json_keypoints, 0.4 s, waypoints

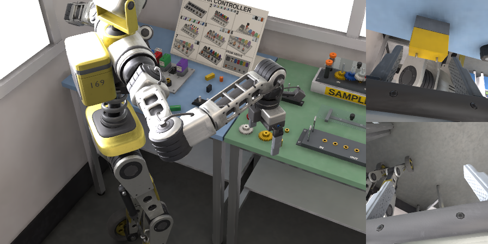R 290 -475 352, 0 0 -100, 0 -100 0, 110. L 140 282 70, -42 -39 -82, 68 -73 -1, 73. Base. Camera -230 -1254 1232, 26 70 -67, 92 -38 -4
{"right": {"points": [290.1, -475.3, 471.9, 290.1, -410.4, 351.9, 290.2, -540.4, 351.9]}, "left": {"points": [191.2, 328.5, 168.1, 172.0, 247.9, 69.6, 108.5, 315.9, 70.3]}, "base": [0.0, 0.0, 0.000]}

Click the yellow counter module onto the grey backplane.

{"right": {"points": [290.5, -475.8, 471.4, 290.5, -410.9, 351.4, 290.5, -540.9, 351.4]}, "left": {"points": [190.5, 329.0, 149.0, 158.0, 262.4, 50.9, 121.9, 301.3, 50.8]}, "base": [-0.3, 0.0, 0.000]}
